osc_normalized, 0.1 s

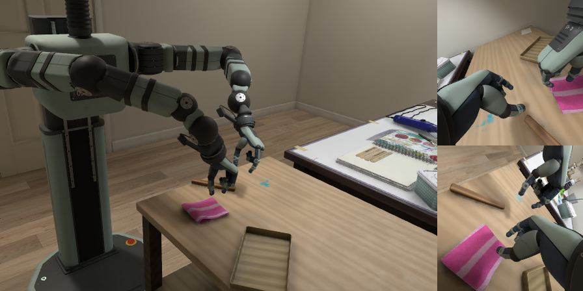R 523 165 58, -2 -17 -98, 7 98 -17, 16, tips 13 20 104, 13 59 105, 5 37 62, -8 33 55. L 504 275 92, 7 -47 -88, -97 -25 5, 25, tips 13 -14 104, 13 -65 105, 5 -37 62, -8 -34 56. Camera 1144 -387 544, -69 61 -39, 64 76 5

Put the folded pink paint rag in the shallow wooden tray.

[-0.005, -0.063, 0.053, 0.053, -0.007, -0.010, 0.61, 0.000, 0.000, 0.000, 0.000, 0.000, 0.000, 0.000, 0.000, 0.000, 0.000, 0.000, 0.000, 0.000, -0.024, 0.004, 0.028, 0.022, 0.100, 0.39, 0.000, 0.000, 0.000, 0.000, 0.000, 0.000, 0.000, 0.000, 0.000, 0.000, 0.000, 0.000]
